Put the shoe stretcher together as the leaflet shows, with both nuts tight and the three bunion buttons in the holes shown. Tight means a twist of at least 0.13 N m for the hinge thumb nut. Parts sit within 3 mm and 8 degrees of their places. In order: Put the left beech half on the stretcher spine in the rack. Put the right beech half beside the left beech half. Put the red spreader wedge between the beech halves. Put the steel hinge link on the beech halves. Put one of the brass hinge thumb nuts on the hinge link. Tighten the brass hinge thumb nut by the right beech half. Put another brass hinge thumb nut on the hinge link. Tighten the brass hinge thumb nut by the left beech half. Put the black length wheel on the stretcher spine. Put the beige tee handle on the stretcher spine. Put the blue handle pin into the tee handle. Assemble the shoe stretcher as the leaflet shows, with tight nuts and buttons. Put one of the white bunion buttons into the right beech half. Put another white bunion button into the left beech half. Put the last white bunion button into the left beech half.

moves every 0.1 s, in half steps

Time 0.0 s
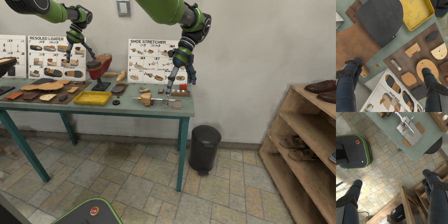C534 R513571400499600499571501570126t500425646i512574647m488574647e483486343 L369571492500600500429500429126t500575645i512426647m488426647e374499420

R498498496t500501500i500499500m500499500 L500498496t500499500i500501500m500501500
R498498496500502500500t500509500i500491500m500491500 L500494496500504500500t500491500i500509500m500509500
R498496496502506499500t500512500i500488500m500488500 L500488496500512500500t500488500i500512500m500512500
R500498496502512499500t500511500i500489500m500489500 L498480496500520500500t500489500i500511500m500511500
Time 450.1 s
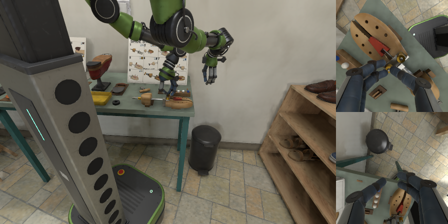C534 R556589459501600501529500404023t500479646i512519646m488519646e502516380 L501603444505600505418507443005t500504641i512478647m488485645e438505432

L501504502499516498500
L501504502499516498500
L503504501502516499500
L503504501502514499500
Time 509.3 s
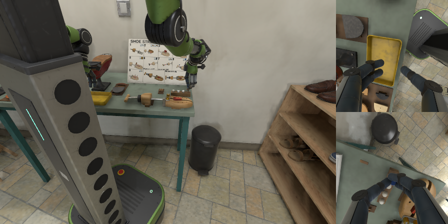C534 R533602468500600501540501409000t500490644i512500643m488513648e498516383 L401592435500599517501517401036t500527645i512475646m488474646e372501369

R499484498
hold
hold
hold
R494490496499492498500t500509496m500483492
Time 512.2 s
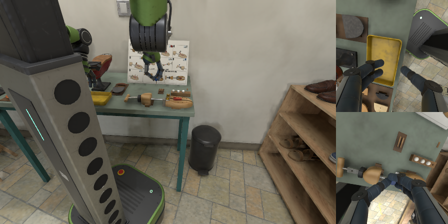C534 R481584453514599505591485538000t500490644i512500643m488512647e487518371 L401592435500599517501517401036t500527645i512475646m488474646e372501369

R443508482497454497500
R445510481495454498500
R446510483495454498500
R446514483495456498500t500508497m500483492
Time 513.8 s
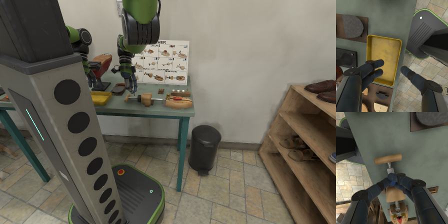C534 R452599443513599504511495599000t500490645i512500643m488512647e478516384 L401592435500599517501517401036t500527645i512475646m488474646e372501369

hold
hold
R501498497500500500500
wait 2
R500500500
hold
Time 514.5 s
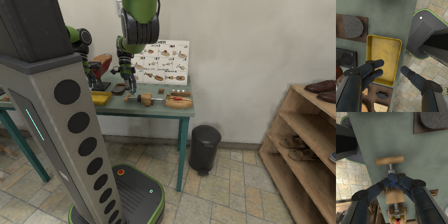C534 R451600443513599504508495600000t500490645i512500643m488512647e478516384 L401592435500599517501517401036t500527645i512475646m488474646e372501369

hold
hold
hold
R502500499
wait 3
R502500499
R503502497502500504500
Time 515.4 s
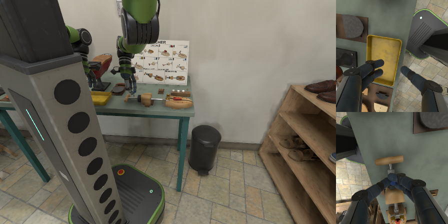C534 R452600443513599504508495600000t500490645i512500643m488512647e478516384 L401592435501599517501517401036t500527645i512475646m488474646e372501369

R503502497503500505500
R503504497503500505500
R502504499503500505500
R502504499
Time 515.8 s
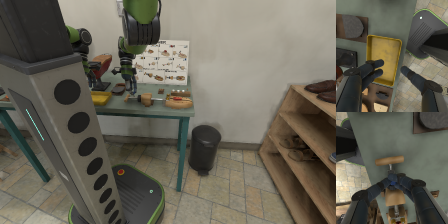C534 R452601443509599505509494599000t500490645i512500643m488512647e479516383 L401592435500599517501517401036t500527645i512475646m488474646e372501369

hold
R501502497m500482492
R501504497
R499504498
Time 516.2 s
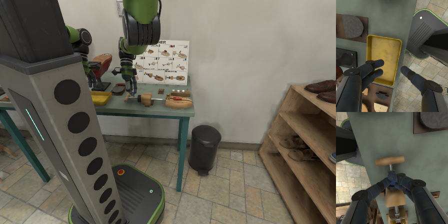C534 R452602443509599505509494599000t500489645i512500643m488512647e479516382 L401592435501599517501517401036t500527645i512475646m488474646e372501369

R500504500
hold
R502504499
R501506497
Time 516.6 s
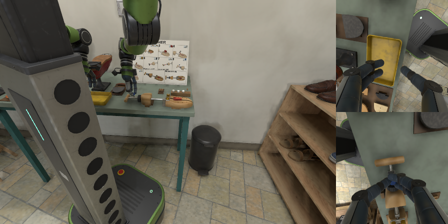C534 R452602443509599505509494599000t500489645i512500643m488512647e479516383 L401592435500599517501517401036t500527645i512475646m488474646e372501369

R499506498
R500506500
R500504500
R502504499
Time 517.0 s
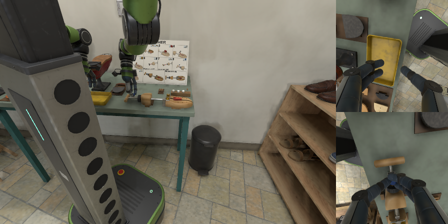C534 R452604443509599506509494599000t500489645i512500643m488512647e479516383 L401592435500599517501517401036t500527645i512475646m488474646e372501369

R501504497
R501506497
R501506497
R502506499
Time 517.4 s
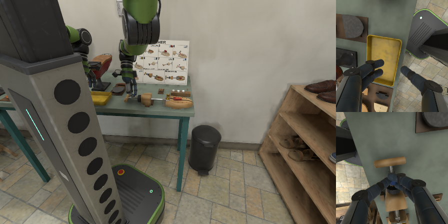C534 R452605443509599505509494599000t500489645i512500643m488512647e479516384 L401592435500599517501517401036t500527645i512475646m488474646e372501369

hold
R502504499
R500504500
hold
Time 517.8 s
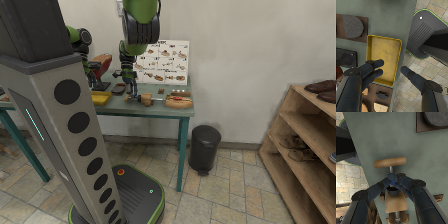C534 R452606443509599505509494599000t500489645i512500643m488512647e478516384 L401592435501599517501517401036t500527645i512475646m488474646e372501369

hold
hold
hold
R501500497
hold
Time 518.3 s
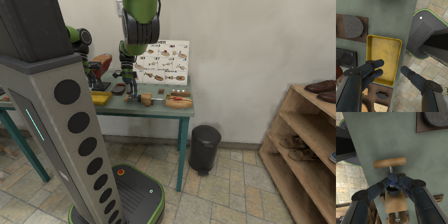C534 R452606443509599505509494599000t500489645i512500643m488512647e478516384 L401592435501599517501517401036t500527645i512475646m488474646e372501369

R502502499
R500502500
R500502500
R499502498
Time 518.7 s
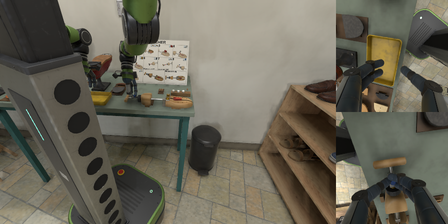C534 R452606443509599505509494599000t500489645i512500643m488512647e478516384 L401592435500599517501517401036t500527645i512475646m488474646e372501369

R501504497
hold
R500500500
hold
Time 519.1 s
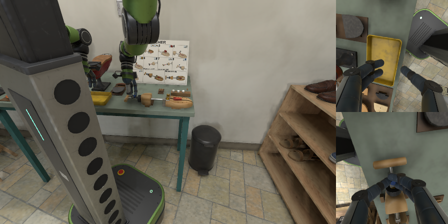C534 R452606443509599506509494599000t500489645i512500643m488512647e478516384 L401592435501599517501517401036t500527645i512475646m488474646e372501369

R502500499
R501500497
hold
Rt500508497m500481491
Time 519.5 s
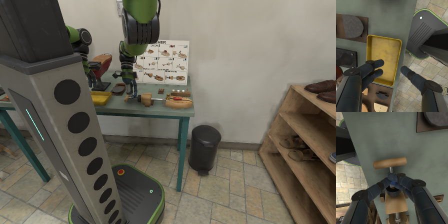C534 R452606443509599506509494599000t500489645i512500643m488512647e478516384 L401592435501599517501517401036t500527645i512475646m488474646e372501369

Rt500507498m500483492
Rt500503499i500499500m500492497
Rt500500499i500501500m500501500
R500500500t500499499i500502500m500502500
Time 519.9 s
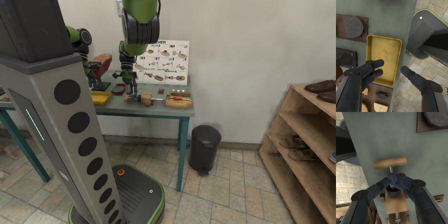C534 R452606443509599505509494599001t500488645i512500643m488513647e478516384 L401592435501599517501517401036t500527645i512475646m488474646e372501369

Rt500497500i500504500m500503500
Rt500496500i500505500m500503499
Rt500489500i500515502m500509499
Rt500490501i500517503
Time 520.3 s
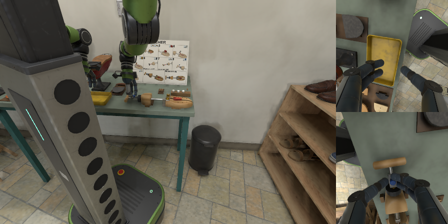C534 R452606443509599505509494599015t500482645i512509644m488518646e478516384 L401592435500599517501517401036t500527645i512475646m488474646e372501369

Rt500493501i500515503m500506500
Ri500509502
Ri500505501
hold
R501498497
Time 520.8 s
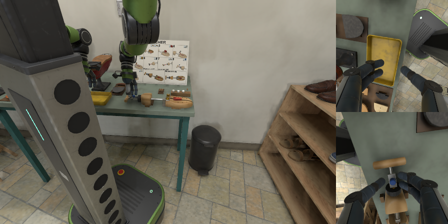C534 R452606443509599505509494599028t500477646i512521646m488522646e478516384 L401592435500599517501517401036t500527645i512475646m488474646e372501369

R501494497
R501492497502500499500
R501486497504500500500
R501478497508500498500
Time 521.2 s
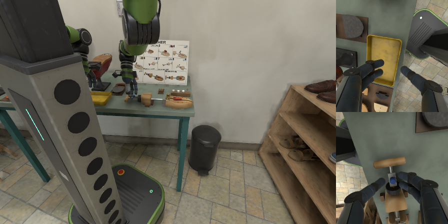C534 R452605443509599507509493599028t500477646i512521646m488522646e479516383 L401592435501599517501517401036t500527645i512475646m488474646e372501369

R504468498512500501500
R506462499515500504500
R507468497
R504482498508500503500
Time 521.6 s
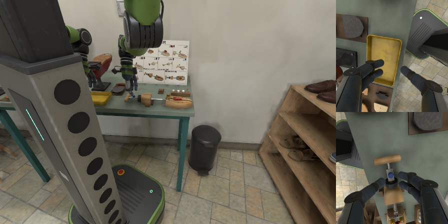C534 R453599443507599514509486599028t500477646i512521646m488522646e481517376 L401592435501599517501517401036t500527645i512475646m488474646e372501369

R502494499503500501500
hold
hold
R515494504502498499500m500499500
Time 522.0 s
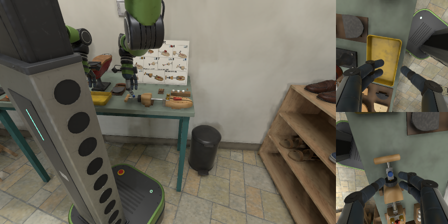C534 R453598443507599515509484598028t500477646i512521646m488522646e482518375 L401592435500599517501517401036t500527645i512475646m488474646e372501369

R534488511
R554482517504496500500
R567478522507494501500
R582476526509494500500
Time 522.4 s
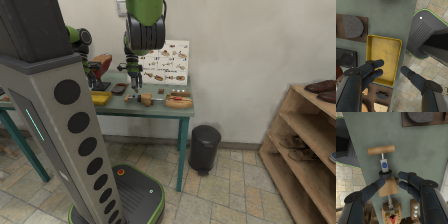C534 R461596446506598518506482598028t500477646i512521646m488521646e483518374 L401592435501599517501517401036t500527645i512475646m488474646e372501369

R592476528511494499500
R599480529509494500500
R600486531506492499500
R601490532504492500500
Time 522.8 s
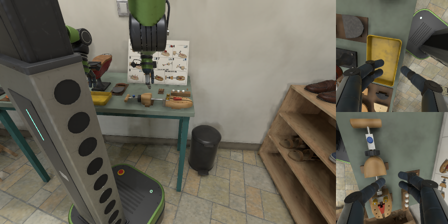C534 R478592451504597523503477597028t500477646i512521646m488521646e486518372 L401592435501599517501517401036t500527645i512475646m488474646e372501369

R600492535502492499500
R602494534499492498500
R603496532497492499500
R605500531493492499500
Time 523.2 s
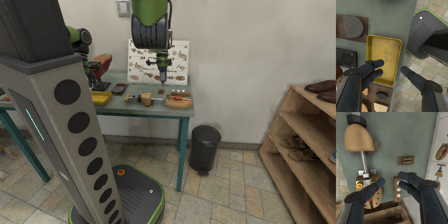C534 R496591457503597523498477597028t500477646i512521646m488521646e488517377 L401592435501599517501517401036t500527645i512475646m488474646e372501369

R603506532487492500500
R601518532480492500500
R597530532478492499500
R583544527478492499500
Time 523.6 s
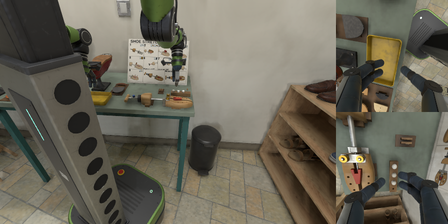C534 R515594463501599513493487599028t500477646i512521646m488521646e493514393 L401592435500599517501517401036t500527645i512475646m488474646e372501369

R568552523478492499500
R550550517480492500500
R533540509485494500500
R516524501
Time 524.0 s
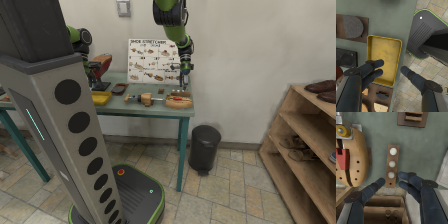C534 R525603467500600500488500599028t500477646i512521646m488521646e501503413 L401592435500599517501517401036t500527645i512475646m488474646e372501369

hold
hold
hold
hold
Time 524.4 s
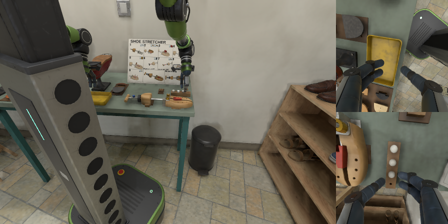C534 R526604467500600499488501599028t500477646i512521646m488521646e502501416 L401592435500599517501517401036t500527645i512475646m488474646e372500369

hold
hold
Rt500503500i500497500m500497500
R499502498t500504499i500498500m500498500
